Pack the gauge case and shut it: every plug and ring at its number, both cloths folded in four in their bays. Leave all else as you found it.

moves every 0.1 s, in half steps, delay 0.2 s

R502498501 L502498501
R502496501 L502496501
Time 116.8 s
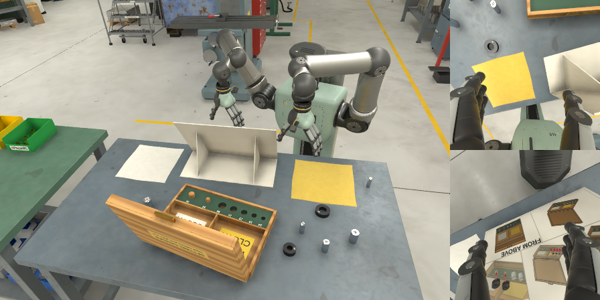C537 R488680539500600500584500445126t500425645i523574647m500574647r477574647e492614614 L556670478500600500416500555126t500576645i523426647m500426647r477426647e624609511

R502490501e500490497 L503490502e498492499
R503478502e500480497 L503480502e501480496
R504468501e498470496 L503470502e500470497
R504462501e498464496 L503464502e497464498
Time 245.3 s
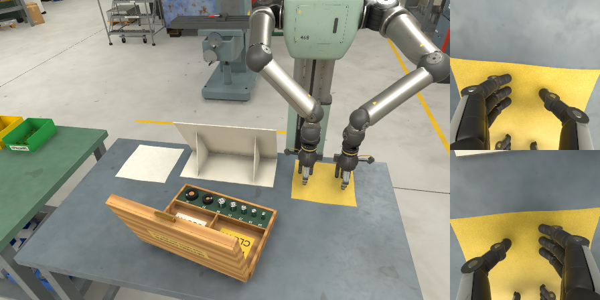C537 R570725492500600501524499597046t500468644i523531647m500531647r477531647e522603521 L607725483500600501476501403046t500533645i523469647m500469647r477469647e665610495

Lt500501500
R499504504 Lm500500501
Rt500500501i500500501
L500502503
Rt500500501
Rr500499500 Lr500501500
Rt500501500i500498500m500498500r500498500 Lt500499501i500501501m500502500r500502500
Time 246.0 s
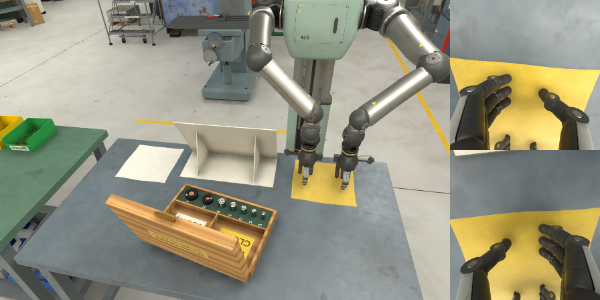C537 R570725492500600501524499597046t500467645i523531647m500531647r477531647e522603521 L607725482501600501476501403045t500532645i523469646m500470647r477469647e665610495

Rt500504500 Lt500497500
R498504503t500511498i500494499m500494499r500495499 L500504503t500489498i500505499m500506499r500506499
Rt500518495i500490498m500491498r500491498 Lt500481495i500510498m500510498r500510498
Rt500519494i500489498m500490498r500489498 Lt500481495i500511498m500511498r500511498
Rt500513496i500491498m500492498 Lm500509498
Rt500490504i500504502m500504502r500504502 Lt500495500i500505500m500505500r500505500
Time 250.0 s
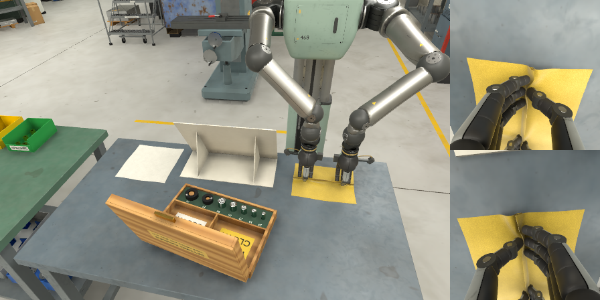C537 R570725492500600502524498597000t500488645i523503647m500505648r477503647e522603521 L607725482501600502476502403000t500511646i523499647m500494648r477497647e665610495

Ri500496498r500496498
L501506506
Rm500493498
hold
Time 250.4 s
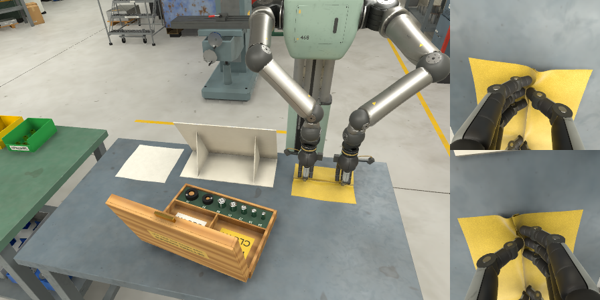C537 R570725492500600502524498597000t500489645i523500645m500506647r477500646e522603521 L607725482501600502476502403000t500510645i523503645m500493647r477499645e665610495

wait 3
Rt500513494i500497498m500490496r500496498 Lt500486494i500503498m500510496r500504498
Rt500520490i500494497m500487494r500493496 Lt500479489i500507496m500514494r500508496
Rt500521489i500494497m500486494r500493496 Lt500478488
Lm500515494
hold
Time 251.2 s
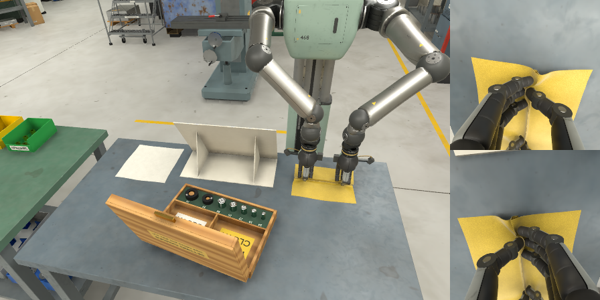C537 R570725492500600502524498597000t500490645i523496643m500506647r477498644e523603521 L607725482501600502476502403000t500510645i523506644m500493647r477501645e665610495

Lt500479489
hold
hold
hold
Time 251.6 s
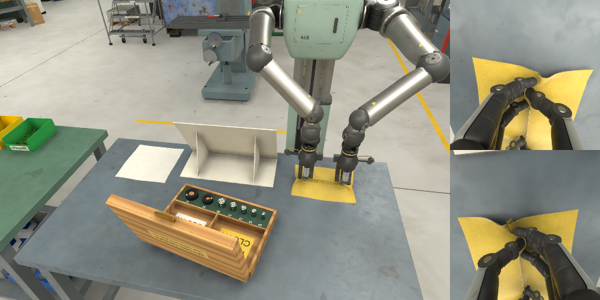C537 R570725492500600502524498597000t500492644i523492642m500508648r477497644e523603521 L607725482501600502476502403000t500509645i523510641m500492647r477502644e665610495

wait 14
R495500504 L505498504498500499500
R495490504497500500500 L506490505
R493480503 L508480503497500500500
R493470503496500502500 L509470501
R494466505 L509466501
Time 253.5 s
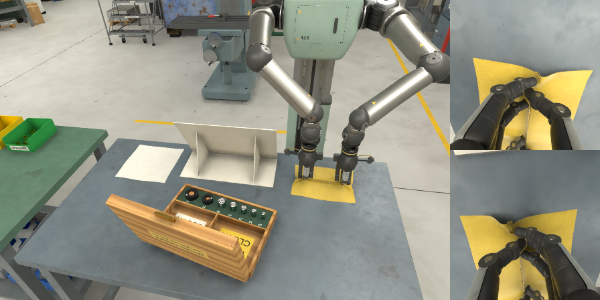C537 R570724492501600502524498597000t500493643i523492642m500508648r477497644e522603521 L607724483501600502476502403000t500507644i523510641m500492648r477502644e666610495

R494466505 L507466500498498499500
R492468504 L506466499
R490468503 L504468501
R490468503 L504470501
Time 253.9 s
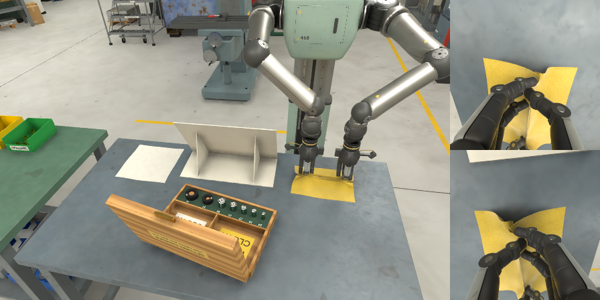C537 R570718492500600500523500597000t500494643i523492642m500508648r477497644e520598521 L607718483500600500476500403000t500507644i523510641m500491648r477502644e669606494

R490468503 L506468502
R493468503 L507468500
R495468504 L506468499
R495468504 L506466499
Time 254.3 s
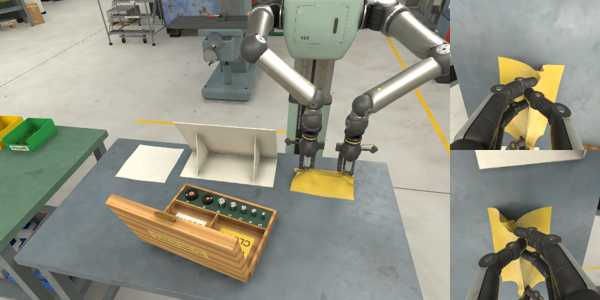C537 R570710492500600500523500597000t500494643i523492642m500508648r477498644e517592521 L607710483500600500476500403000t500507644i523510641m500491648r477502644e671602494

R493466503 L504466501
R492466504 L503466502
R492468504 L503468502
R492472504 L505470504
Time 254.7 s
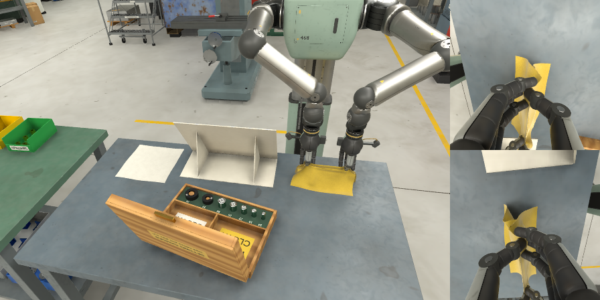C537 R570704492500600500523500597000t500494643i523492642m500508648r477498644e516589521 L607704482500600500476500403000t500507644i523510641m500491648r477502644e672599494

R492474504e497480500 L506474502e503492500
R493480503 L506480502e501484498
R493488503 L505486504
R493494503
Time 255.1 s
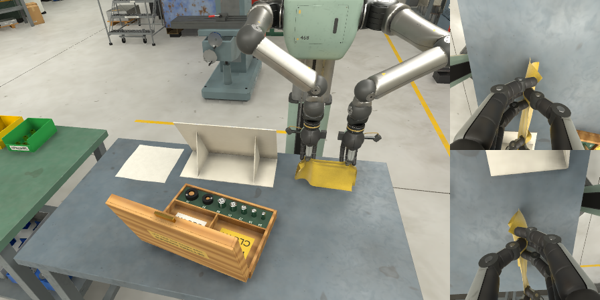C537 R570698492500600500524500597000t500494643i523492642m500508648r477498644e515585521 L607698483500600500476500403000t500507644i523510641m500491648r477502644e673596494

L504496501
hold
hold
hold
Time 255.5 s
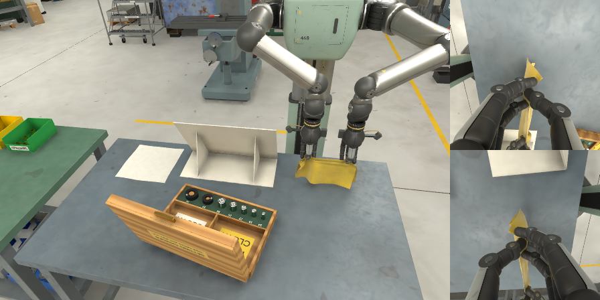C537 R570697492500600500523500597000t500494643i523492642m500508648r477498644e515584521 L607697483500600500476500403000t500507644i523510641m500491648r477502644e673594493

hold
hold
hold
hold
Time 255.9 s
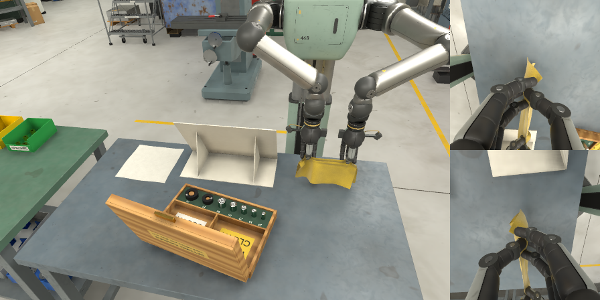C537 R570697492500600500523500597000t500494643i523492642m500509648r477498644e515584521 L607697483500600500476500403000t500507644i523510641m500491648r477502644e673594493

hold
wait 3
R492496497 L505498494
R493496490 L505496486
R496496482 L505496479
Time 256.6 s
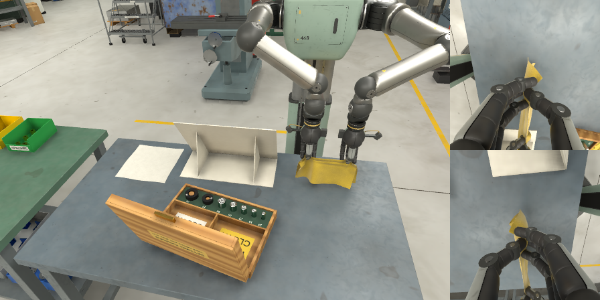C537 R570697492500600500523500597000t500494643i523492642m500509648r477498644e515584521 L607697483500600500476500403000t500507644i523510641m500491648r477502644e673594493

R496496478 L506496475
R496494475 L505494472
R496494475 L505494472498500499500
R496496475 L505494472
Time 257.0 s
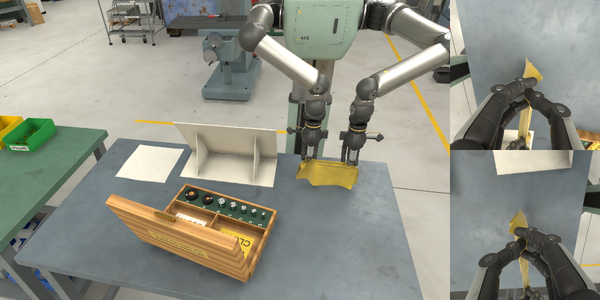C537 R570696487500600500524500597000t500494643i523492642m500509648r477498644e517584520 L608696478500600500476500403000t500507644i523510641m500491648r477502644e672593493

R498498479 L506498477
R500506493498502503500 L507506493497500500500
R500514510495502504500 L509516509494500501500
R502518521 L509518519493498500500
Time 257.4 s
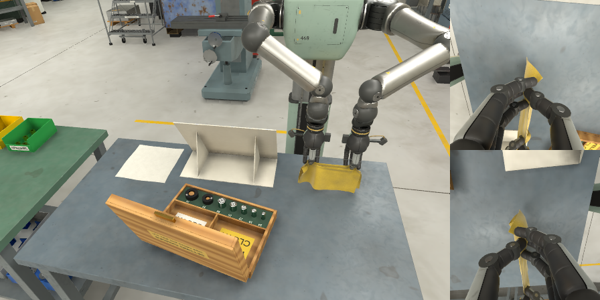C537 R571696482500600500524500597000t500494643i523492642m500509648r477498644e521584520 L608696472500600500476500403000t500507644i523510641m500491648r477502644e672593493

R501518526494500501500 L510518524
R498520526492500501500 L508518526494500501500
R498520526492500501500 L506518526492500501500
R500518524492502504500 L508518526490500500500
